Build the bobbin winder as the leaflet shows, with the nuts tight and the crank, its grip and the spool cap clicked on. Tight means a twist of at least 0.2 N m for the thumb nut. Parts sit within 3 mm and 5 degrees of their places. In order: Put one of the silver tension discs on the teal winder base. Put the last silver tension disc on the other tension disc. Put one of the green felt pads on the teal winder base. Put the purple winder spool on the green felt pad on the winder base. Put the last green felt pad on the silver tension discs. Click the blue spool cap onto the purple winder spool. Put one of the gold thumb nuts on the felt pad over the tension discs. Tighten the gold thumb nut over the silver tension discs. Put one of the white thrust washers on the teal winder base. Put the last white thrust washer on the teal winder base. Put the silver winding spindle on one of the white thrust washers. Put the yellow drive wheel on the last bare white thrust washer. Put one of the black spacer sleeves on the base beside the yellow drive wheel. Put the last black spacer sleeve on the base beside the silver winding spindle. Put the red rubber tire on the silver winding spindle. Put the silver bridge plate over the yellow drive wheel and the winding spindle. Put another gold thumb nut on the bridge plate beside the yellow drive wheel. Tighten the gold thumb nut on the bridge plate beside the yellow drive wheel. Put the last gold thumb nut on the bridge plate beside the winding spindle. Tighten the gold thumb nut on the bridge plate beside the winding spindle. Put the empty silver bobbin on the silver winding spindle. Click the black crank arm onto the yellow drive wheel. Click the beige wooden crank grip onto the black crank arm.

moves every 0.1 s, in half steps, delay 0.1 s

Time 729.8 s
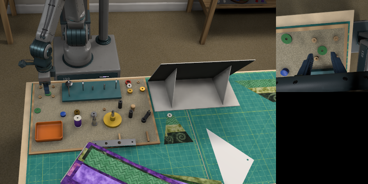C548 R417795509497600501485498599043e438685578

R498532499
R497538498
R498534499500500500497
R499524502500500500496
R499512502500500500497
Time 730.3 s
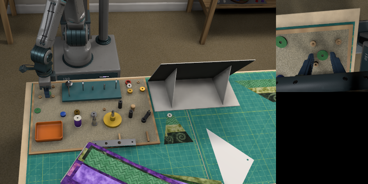C548 R417802509497600502485498599039e438686572

hold
R499500502500500500497
hold
R500500500500500500497
hold
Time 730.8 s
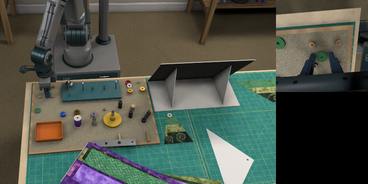C548 R417803509497600502485498599031e438686571

R498500499500500500497
hold
R500500500500500500497
hold
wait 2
R502476501
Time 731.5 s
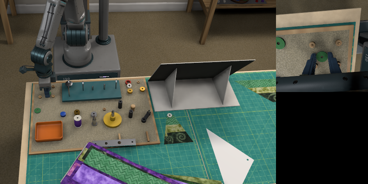C548 R417803509497600502485498599028e438686571

R512452500
R538434494
R563428485
R576424479
R580426481500500500500
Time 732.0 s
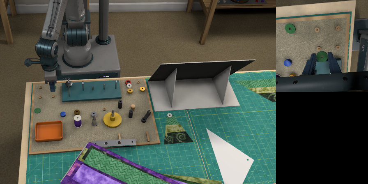C548 R428787507497600501485498599028e439684582

R577442481
R569464484
R543498490
R515524497
R503524499
